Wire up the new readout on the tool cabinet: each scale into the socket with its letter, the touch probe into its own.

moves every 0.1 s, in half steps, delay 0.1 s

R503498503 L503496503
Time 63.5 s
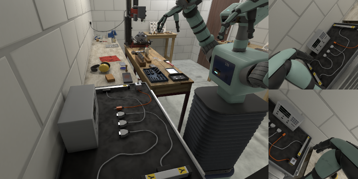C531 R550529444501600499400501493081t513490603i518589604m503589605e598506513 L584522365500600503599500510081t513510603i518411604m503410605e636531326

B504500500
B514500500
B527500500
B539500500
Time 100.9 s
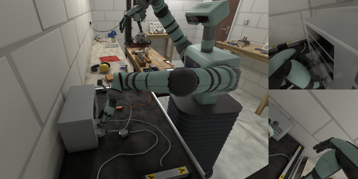C531 R502529440501600499400501493081t513490603i518589604m503589605e550506509 L466608363442580486475499597017t513482604i513441605m505463553e542551347

Lt500501500i500499500
Lt500502500i500498500
Lt500507500i500493500m500501503
Lt500505500m500500505
Li500497500m500500505
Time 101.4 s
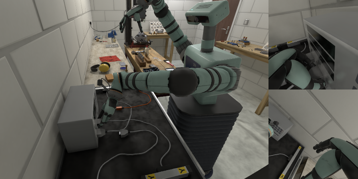C531 R502529440501600499400501493081t513490603i518589604m503589605e550506509 L466608363442580486475498597022t513485604i513437605m505463554e542551347

Lt499500500m500500505
Lm500500504
Lm500500504
Lt500499500
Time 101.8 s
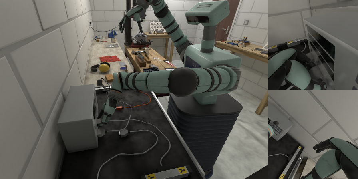C531 R502529440501600499400501493081t513490603i518589604m503589605e550506509 L466608363442580486474498597027t513488604i513434605m505463560e542551347

hold
hold
L504490502t500503500i500497500
L507484502
L510480505
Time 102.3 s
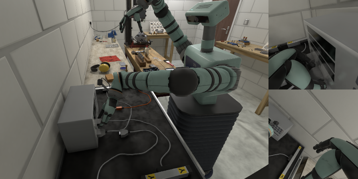C531 R502529440501600499400501493081t513490603i518589604m503589605e550506509 L467607363442580486474498597029t513489604i513432605m505463563e543550347

L512478508498502501500e504482502
L517476507
L520474504
L524474503501500502500
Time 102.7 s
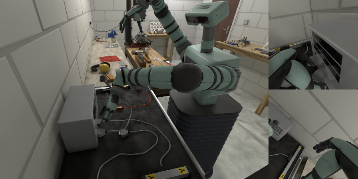C531 R502529440501600499400501493081t513490603i518589604m503589605e550506509 L470602364441580486475499597030t513490604i513431605m505463563e545546346

L531478502500500503500
L538482499
L541486496
L546490495500500500500
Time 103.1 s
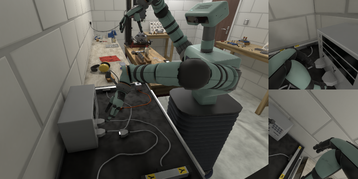C531 R502529440501600499400501493081t513490603i518589604m503589605e550506509 L477599363440579486476498597030t513490604i513431605m505463563e549542343

L550494494
L553498491498500501500
L553500488
L551504488500500500500
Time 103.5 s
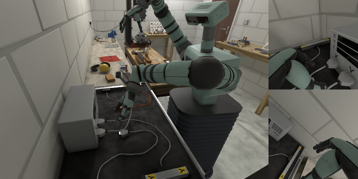C531 R502529440501600499400501493081t513490603i518589604m503589605e550506509 L488599361439578486476499597030t513490604i513431605m505463563e555539337

L549506489500500500500
L545508491498500501500
L539512493
L533518495500502500500
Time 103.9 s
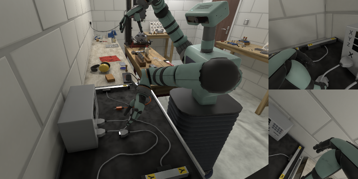C531 R502529440501600499400501493081t513490603i518589604m503589605e550506509 L498601359438577486477499597030t513490604i513431605m505463563e560539333

L527522495
L521524497500500500500
L516522500
L511520501500500503500
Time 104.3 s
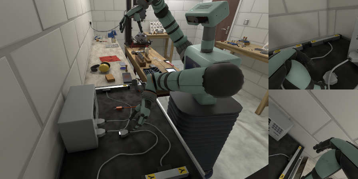C531 R502529440501600499400501493081t513490603i518589604m503589605e550506509 L502607358437577487478498597030t513490604i513431605m505463563e561542331

L508520501
L507516502
L507510502
L504504502
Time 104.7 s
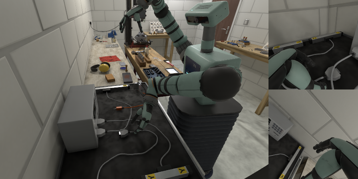C531 R502529440501600499400501493081t513490603i518589604m503589605e550506509 L503611358437576487478498597030t513490604i513431605m505463563e560544331

hold
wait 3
L503498503
L503502503
L501506502
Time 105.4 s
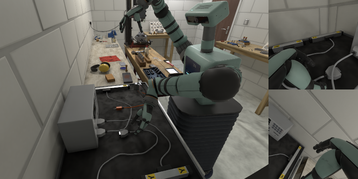C531 R502529440501600499400501493081t513490603i518589604m503589605e550506509 L503612358437576487478498597030t513490604i513431605m505463563e560544331

L498508501
L498508501
L498508501
L494508500
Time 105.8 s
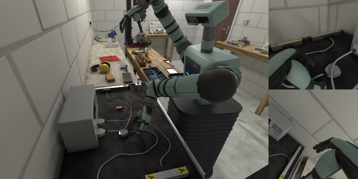C531 R502529440501600499400501493081t513490603i518589604m503589605e550506509 L503614358437576487478498597030t513490604i513431605m505463563e558546331

L489506499
L486504499
L484504500
L483500499
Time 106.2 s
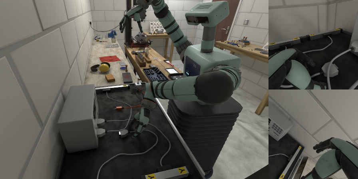C531 R502529440501600499400501493081t513490603i518589604m503589605e550506509 L500616357437576487477498597030t513490604i513431605m505463563e557547332

L485498497
L486498499
L486496499
L485496497
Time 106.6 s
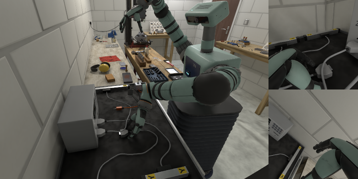C531 R502529440501600499400501493081t513490603i518589604m503589605e550506509 L496617357437576487478498597030t513490604i513431605m505463563e556548332

L486498499
L489498499
L492498499
L492498499t500499500
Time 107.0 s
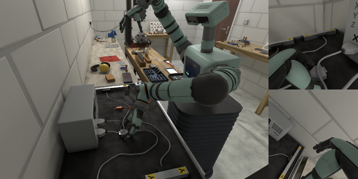C531 R502529440501600499400501493081t513490603i518589604m503589605e550506509 L493617356437576487478498597031t513490604i513431605m505463563e555549333

hold
L498498501
hold
hold
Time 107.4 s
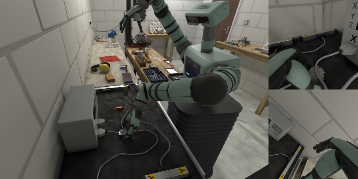C531 R502529440501600499400501493081t513490603i518589604m503589605e550506509 L492617356437576487478498597030t513490604i513431605m505463563e555549333

Lt500497500i500503500
L500498500t500495500i500505500
hold
Lt500495500i500505500
Lt499496500i499505500
Lt499496500i499505500
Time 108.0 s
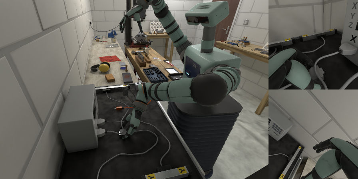C531 R502529440501600499400501493081t513490603i518589604m503589605e550506509 L491617356437576487478498597024t513486605i513437606m505463563e555549333

Lt499496500i499506500
L501498502t500496500i500506500
Lt500495500i500507500
Lt500498500
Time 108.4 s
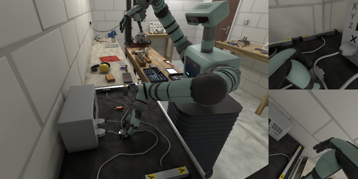C531 R502529440501600499400501493081t513490603i518589604m503589605e550506509 L491617355437576487478498597019t513484605i513440606m505463563e555549333

Lt501485497i502517495m500500499
Lt503471491i505530488m500500497
L504498502t504461483i507537480
L510496499m500500497
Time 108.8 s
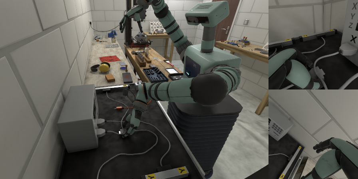C531 R502529440501600499400501493081t513490603i518589604m503589605e550506509 L492617355437576487478498597016t513482605i512444606m506463560e555549333

L516496500m500500497
L518494500t504464485i507535482
L523494499t503471490i505529488m500500497
L527494498t502478494i504522493
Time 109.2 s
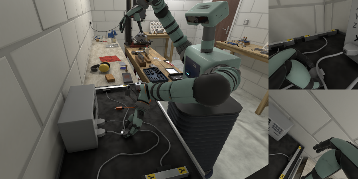C531 R502529440501600499400501493081t513490603i518589604m503589605e550506509 L495616355437576487478498597016t513482605i513444606m506463557e557548331

L527494498t501479494i503521493m500500498
L527494498m500500498
L524490498m500500498
L521486500
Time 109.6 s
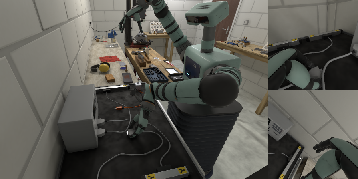C531 R502529440501600499400501493081t513490603i518589604m503589605e550506509 L501615354437576487478498597016t512482605i512443606m506463554e560547329

L515482503
L511480504i504522493m500499499
L507482502
L504486502
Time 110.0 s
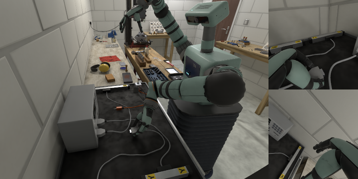C531 R502529440501600499400501493081t513490603i518589604m503589605e550506509 L503612354437576487478498597016t512482605i513443606m506462553e563545328

L503490503
hold
hold
hold
L501492504
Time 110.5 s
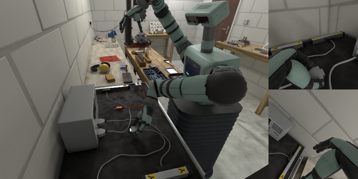C531 R502529440501600499400501493081t513490603i518589604m503589605e550506509 L503611354437576487478498597016t512482605i514443606m506462553e563545328

L501486504t503479495
L500482506
L498478507
L497476508
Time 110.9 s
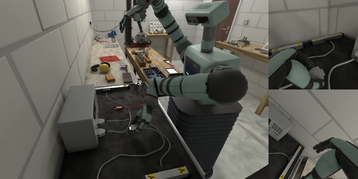C531 R502529440501600499400501493081t513490603i518589604m503589605e550506509 L503608355437576487478498597017t512482605i514444606m506462553e563543329

L494474511499498498500
L490474513
L487476519
L485480526500500500500
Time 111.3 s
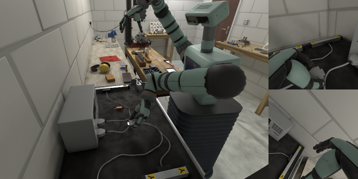C531 R502529440501600499400501493081t513490603i518589604m503589605e550506509 L500604357437577486477499597017t512482605i514444606m506462553e562541330

L484484530t504478494
L482488534502500499500
L480490538502498499500
L477494541
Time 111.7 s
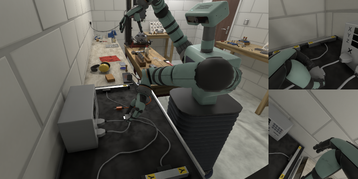C531 R502529440501600499400501493081t513490603i518589604m503589605e550506509 L496602363438577486476498597017t514482605i514444606m506462553e557539335

L473496542
L471498540500500500500
L470500536
L471502530500500497500t502476493i503523492
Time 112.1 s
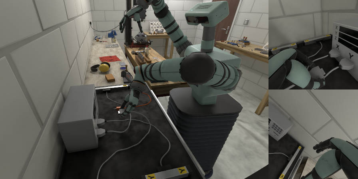C531 R502529440501600499400501493081t513490603i518589604m503589605e550506509 L489602372439578486475498597017t514482605i514444606m506462553e550539344

L471504528
L470504523500498500500t502473491i502526489
L470506520t504469489i501530486
L471508515t505466487i502533484
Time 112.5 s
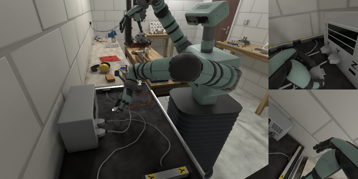C531 R502529440501600499400501493081t513490603i518589604m503589605e550506509 L481604378440579485474499596016t513482605i513444606m506462553e543542352

L468508509500500500500t506463484i506535482
L470508505t504460482i508537480
L473506502
L475504498501500502500i508538479
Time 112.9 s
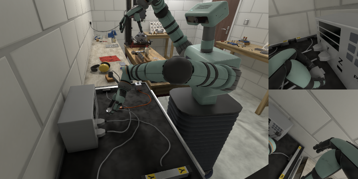C531 R502529440501600499400501493081t513490603i518589604m503589605e550506509 L474606379441579485474499596016t515481605i512444606m506462553e539546355

L476504497t502464484i507535482
L479502497500500500500t502461482i508538479
L485500497t502464485i507535482
L489498499500500500500t501470489i506530487m500500499
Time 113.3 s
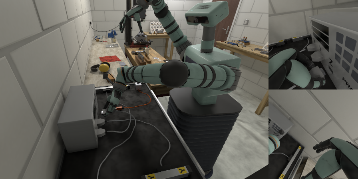C531 R502529440501600499400501493081t513490603i518589604m503589605e550506509 L469608378441579485473499596016t515481605i512444606m506462553e538549357

L492498499t500478493i504523492
Lt499479494i504521493
L500496500
hold
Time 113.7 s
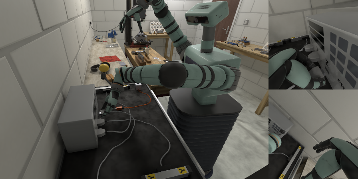C531 R502529440501600499400501493081t513490603i518589604m503589605e550506509 L467608377441579485473499596017t514482605i514443606m506462552e537550357

hold
hold
hold
L501496502500498500500
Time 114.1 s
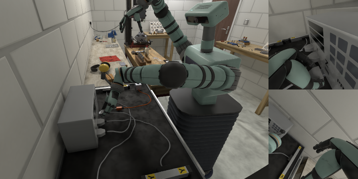C531 R502529440501600499400501493081t513490603i518589604m503589605e550506509 L467608377441579485473499596017t512482605i515443606m506462552e537550357

L500496500t503479494m500500501
L497498500500498497500
L496498501500496497500
hold
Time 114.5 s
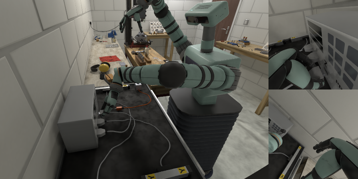C531 R502529440501600499400501493081t513490603i518589604m503589605e550506509 L466608377443580484471499596017t512482605i515443606m506462553e537550358

L500496500500498500500
L500496500500498500500t504479494
hold
L503496500
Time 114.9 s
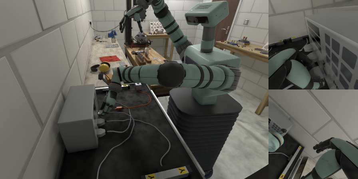C531 R502529440501600499400501493081t513490603i518589604m503589605e550506509 L466608377443580483470499595017t514482605i515443606m506462553e536550359

hold
hold
hold
L501496502
L498496501
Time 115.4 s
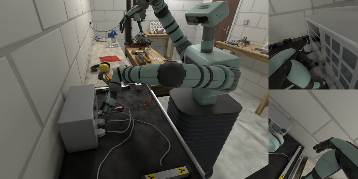C531 R502529440501600499400501493081t513490603i518589604m503589605e550506509 L466608377443580483470499595017t514482605i515443606m506462553e536550359

hold
L498498501
L497498500
L497498500
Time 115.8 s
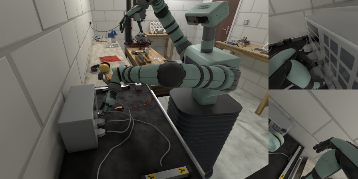C531 R502529440501600499400501493081t513490603i518589604m503589605e550506509 L465608377443580483470499595017t514482605i514443606m506462553e536551359

L496498501t504475492i502525490
L494498500t505471491i503528488
Lt506468489i503532485
L496498501500500500500t507465486i503535482
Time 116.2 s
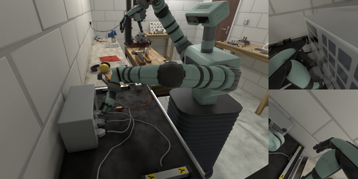C531 R502529440501600499400501493081t513490603i518589604m503589605e550506509 L464608377443580483470499595016t512481605i515444606m506462553e536551360

Lt508462483i507537480
Lt507460482i509538480
hold
L499498498500502500500t506461482
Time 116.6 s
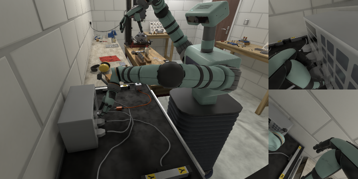C531 R502529440501600499400501493081t513490603i518589604m503589605e550506509 L464608377443581483470499595016t514481605i512444606m506462553e536551360

L497498497500504500500
L496498498500506500500
L497498497500506500500
L496498495500506500500
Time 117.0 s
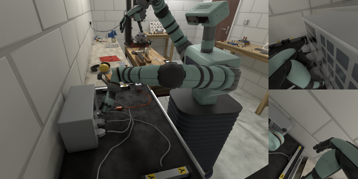C531 R502529441501600499400501493081t513490603i518589604m503589605e550506509 L464608377443581485473499596016t514481605i512443606m506462553e536551358

L495498497500506500500
L495500497
L493500498
L492500497
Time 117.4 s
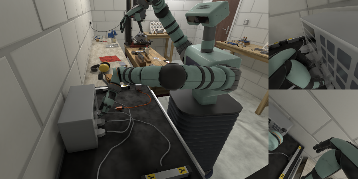C531 R502529441501600499400501493081t513490603i518589604m503589605e550506509 L464608377443581487476499597016t513481605i512443606m506462553e537552357

L492500497
L490500498
L489500496
hold
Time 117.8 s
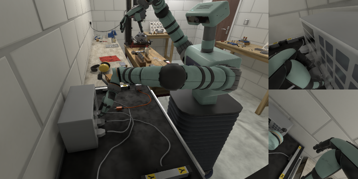C531 R502529441501600499400501493081t513490603i518589604m503589605e550506509 L463608377443581487476499597016t513481605i512443606m506462553e536552358

L492500497
L489502496500500500500
hold
hold
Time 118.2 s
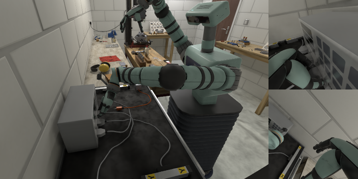C531 R503529441501600499400501493081t513490603i518589604m503589605e550506509 L463608376443581487476499597015t512481605i512443606m506462553e536553358

hold
L492502497
Lt505462483i508539479
L496500498
L499500498
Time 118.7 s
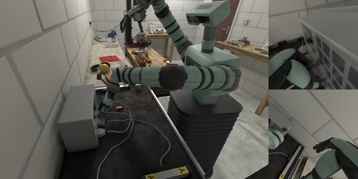C531 R502529441501600499400501493081t513490603i518589604m503589605e550506509 L463608377443581487476499597015t511481604i512443606m506462553e536553358

L500500500
L503500500
L504500502
L504498502
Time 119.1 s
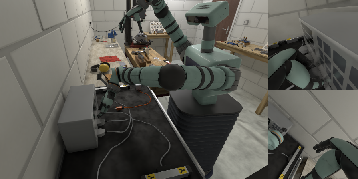C531 R502529440501600499400501493081t513490603i518589604m503589605e550506509 L463608377443581487476499597016t512481605i512443606m506462553e537552357

L505498503
L507498502
hold
hold
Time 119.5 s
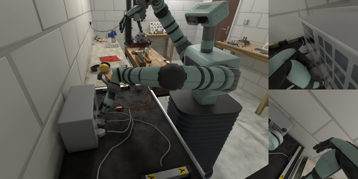C531 R502529440501600499400501493081t513490603i518589604m503589605e550506509 L463608377443581487476499597016t513481605i513443606m506462553e537552357

hold
Lt502470489i505531486
Lt500489498i501511497
Lt500501500i500499500
Lt500501500i500499500
Lt500501500i500498500
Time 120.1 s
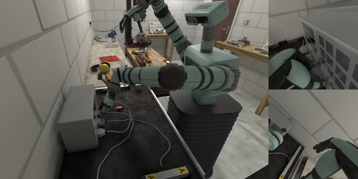C531 R502529440501600499400501493081t513490603i518589604m503589605e550506509 L464608377443581487476499597019t514483605i513441606m506462553e537552357

Lt499501500i500498500
Lt499504499i500495499m500500501
Lt499507499i500492499m500501505
Lt499504499i500494499m500502506
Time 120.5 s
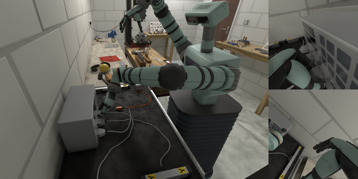C531 R502529440501600499400501493081t513490603i518589604m503589605e550506509 L464608377443581487476499597025t513487604i513436606m506462554e537552357

Lt500501500i500498500m500501506
Lt500498500m500500505
hold
hold
